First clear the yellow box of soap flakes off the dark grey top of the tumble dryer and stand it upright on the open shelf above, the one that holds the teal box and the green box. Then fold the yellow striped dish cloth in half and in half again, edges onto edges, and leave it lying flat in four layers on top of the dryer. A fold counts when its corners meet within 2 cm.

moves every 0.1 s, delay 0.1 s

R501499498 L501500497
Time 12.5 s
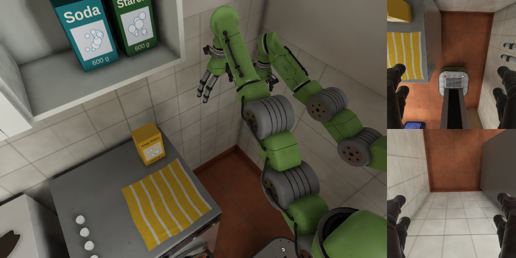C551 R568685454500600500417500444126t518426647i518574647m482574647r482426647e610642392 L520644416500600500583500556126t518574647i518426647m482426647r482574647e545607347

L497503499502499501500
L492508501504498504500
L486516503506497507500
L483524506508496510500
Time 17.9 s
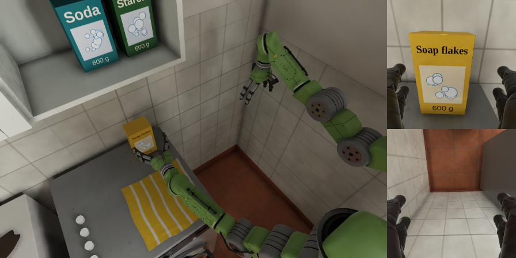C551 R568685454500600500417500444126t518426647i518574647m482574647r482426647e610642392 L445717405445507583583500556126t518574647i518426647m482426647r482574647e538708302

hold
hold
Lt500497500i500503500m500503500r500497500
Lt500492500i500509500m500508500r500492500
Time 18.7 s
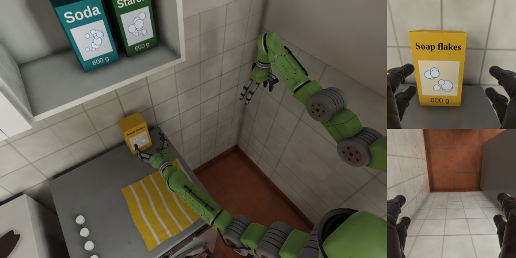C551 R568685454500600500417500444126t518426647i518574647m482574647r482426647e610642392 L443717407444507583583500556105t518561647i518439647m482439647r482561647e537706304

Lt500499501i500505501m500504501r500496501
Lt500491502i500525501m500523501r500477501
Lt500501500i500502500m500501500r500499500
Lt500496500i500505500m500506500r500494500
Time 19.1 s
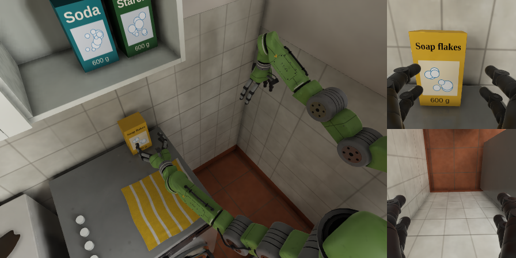C551 R568685454500600500417500444126t518426647i518574647m482574647r482426647e610642392 L443717407444507583583500556085t518554648i518453648m482453648r482547648e537706304

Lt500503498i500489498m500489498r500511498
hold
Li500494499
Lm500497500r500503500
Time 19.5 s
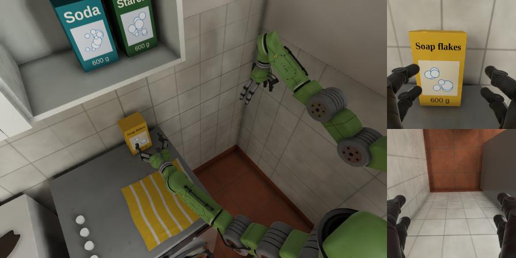C551 R568685454500600500417500444126t518426647i518574647m482574647r482426647e610642392 L443717407444507583583500556095t518556647i518445647m482445647r482555647e537706304

hold
L500498499
L492498500500500501500t500506500i500494500m500495500r500505500
L485498500t500512500i500489500m500489500r500511500
L482498499t500515500i500484500m500484500r500516500
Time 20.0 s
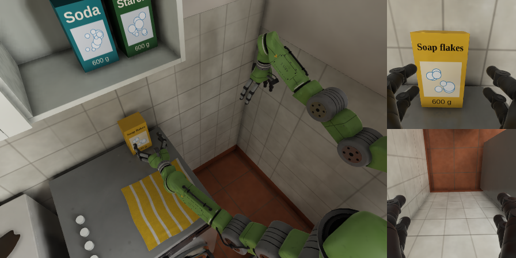C551 R568685454500600500417500444126t518426647i518574647m482574647r482426647e610642392 L441717408444507583583500556103t518560647i518440647m482441647r482559647e535705305

L484499499t500509501
L491498499t500506500
hold
hold
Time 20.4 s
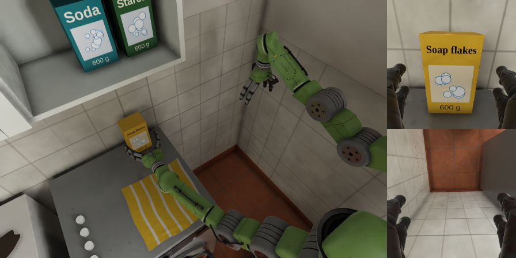C551 R568685454500600500417500444126t518426647i518574647m482574647r482426647e610642392 L435717408445507583583500556126t518573647i518426647m482426647r482574647e530702307

hold
hold
hold
L496499506
L492499513
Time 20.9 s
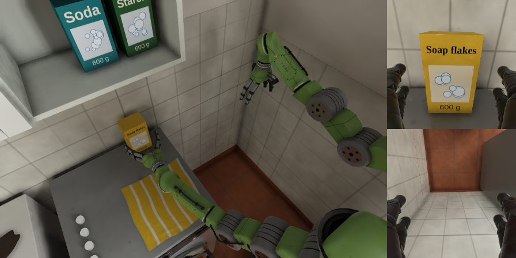C551 R568685454500600500417500444126t518426647i518574647m482574647r482426647e610642392 L435717408444507583583500556126t518574647i518426647m482426647r482574647e530702307

L489498518
L487500521500499499500
L487499520
L492498513e470442529
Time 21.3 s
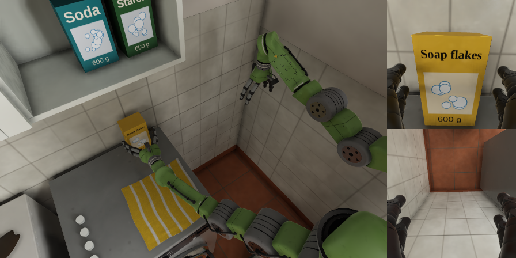C551 R568685454500600500417500444126t518426647i518574647m482574647r482426647e610642392 L430717415444506583583500556126t518574647i518426647m482426647r482574647e522692315

L497497504e479454520
hold
hold
hold
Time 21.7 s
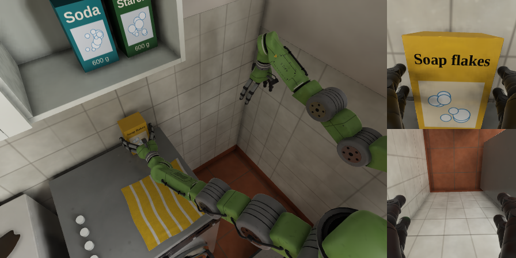C551 R568685454500600500417500444126t518426647i518574647m482574647r482426647e610642392 L427717419444506582583500556126t518574647i518426647m482426647r482574647e514675323

L503497498
hold
hold
hold
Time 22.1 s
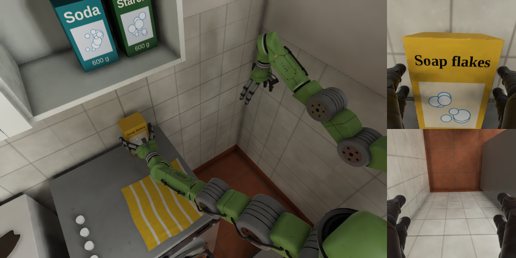C551 R568685454500600500417500444126t518426647i518574647m482574647r482426647e610642392 L427717419444507582583500556126t518574647i518426647m482426647r482574647e514675323

hold
hold
hold
L503496498
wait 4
Le499495502
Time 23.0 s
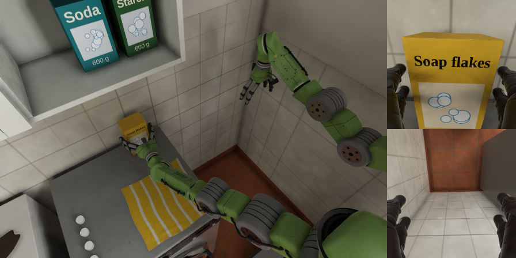C551 R568685454500600500417500444126t518426647i518574647m482574647r482426647e610642392 L427717419444507582583500556126t518574647i518426647m482426647r482574647e514675323

R502502498 L503496497e495488506
R502506498e499507502 L503496498e494485506
R501510499e498511502 Le493485507
R501513499e498513503 Le494487507
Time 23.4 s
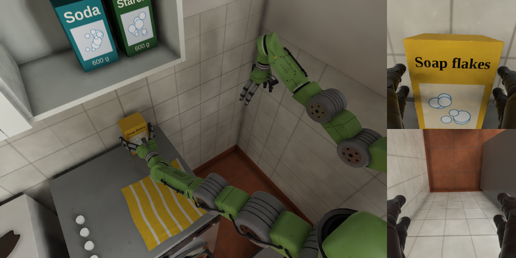C551 R568687454500600500417500444126t518426647i518574647m482574647r482426647e610644392 L427717419444507582583500556126t518574647i518426647m482426647r482574647e512670325

R502513499e498513502 Le495490506
R502512498e499512502 Le497494504
R502508498e499509502 L502498498e498498503
R502504498e499504502 L502498498e499500502
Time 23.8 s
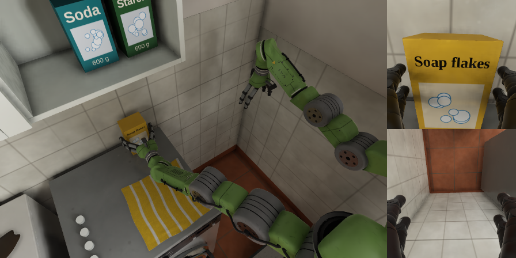C551 R568693454500600500417500444126t518426647i518574647m482574647r482426647e610649392 L427716419444507582583500556126t518574647i518426647m482426647r482574647e509665327

R502500499 Le502502500
L503499499499500500500
hold
hold
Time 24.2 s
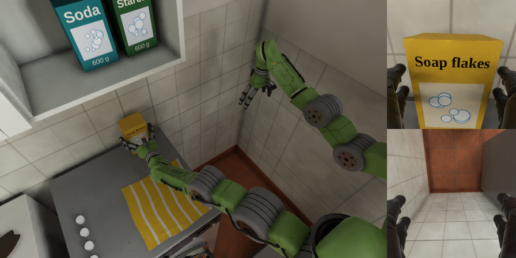C551 R568693454500600500417500444126t518426647i518574647m482574647r482426647e610650392 L427717419444507582583500556126t518574647i518426647m482426647r482574647e509663328

L499497503
L496496507
L496497508
L497496506501500500500
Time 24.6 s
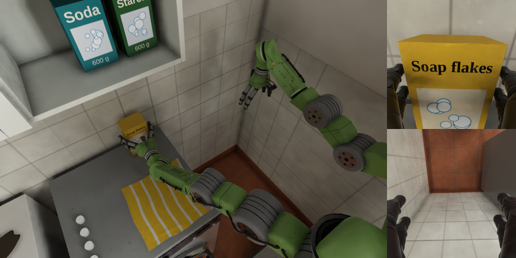C551 R568693454500600500417500444126t518426647i518574647m482574647r482426647e610650392 L426716422444507582583500556126t518574647i518426647m482426647r482574647e510667327

hold
hold
hold
Lt500497500i500503500m500503500r500497500
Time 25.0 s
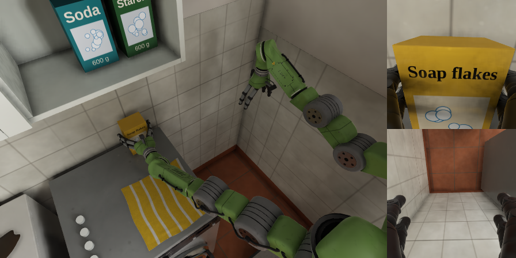C551 R568693454500600500417500444126t518426647i518574647m482574647r482426647e610650392 L424716423444507582583499556126t518574647i518426647m482426647r482574647e512677325

Lt500491500i500508500m500508500r500492500
Lt500488500i500512500m500511500r500489500
Lt500489500i500511500m500511500r500489500
Lt500493500i500509500m500509500r500491500
Lt500502500i500499499m500503499r500501499
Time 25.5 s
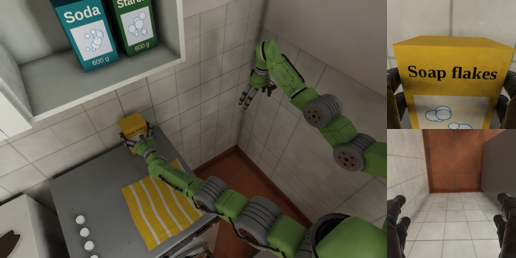C551 R568693454500600500417500444126t518426647i518574647m482574647r482426647e610650392 L424716423444507582583500556108t518562647i518438647m482438647r482563647e512677325

Lt500492503i500520502m500519502r500481502
Lt500476503i500542499m500541500r500459500
Lt500461500i500558491m500558492r500441492
hold
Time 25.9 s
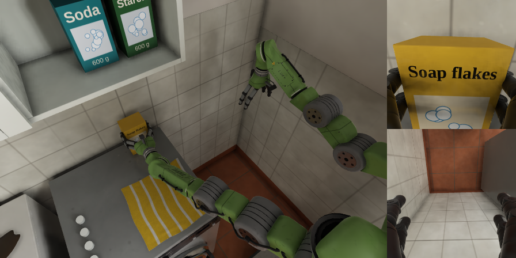C551 R568693454500600500417500444126t518426647i518574647m482574647r482426647e610650392 L424716423444507582583500556104t518561648i518441647m482441647r482560647e512677325

Li500556491r500443491
hold
Lt500466499r500445492
Lt500468500i500553492m500553493r500448493
Lt500470500i500550493m500550494r500450494
L503494498502501502500t500473500i500547494m500546495r500454495
L503487498504501504500t500474501i500545496m500545496r500455496
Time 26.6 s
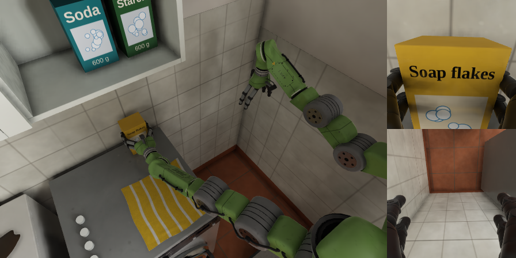C551 R568693454500600500417500444126t518426647i518574647m482574647r482426647e610650392 L424716423444507582582500557099t518558648i518443647m482443648r482558648e512677325

L503479495506501505500t500475501i500544496m500544497r500456497e508525490
L504471486507501505500t500476501i500543496m500543497r500458497e515540481
R503499497 L507470477507501505500i500542497m500542497e516540477
L508468467506501504500t500477501m500541497r500459497
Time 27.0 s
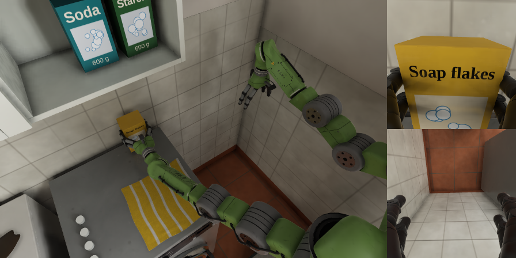C551 R567693454500600500417500444126t518426647i518574647m482574647r482426647e610650392 L424710422445498583583500555100t518559648i518443647m482442648r482558648e516688321

L509467458504501503500
L509470451502501502500
L508469450502501502500
L508469450503501501500
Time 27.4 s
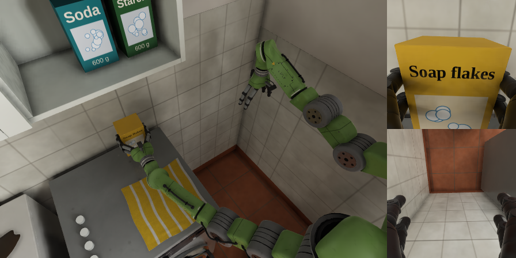C551 R568693454500600500417500444126t518426647i518574647m482574647r482426647e610650392 L427699405446492584584501554100t518559648i518442647m482442647r482558647e524703307

L508469451503501501500
L508468451502501502500
L507468452502502502500
L507467454503502502500
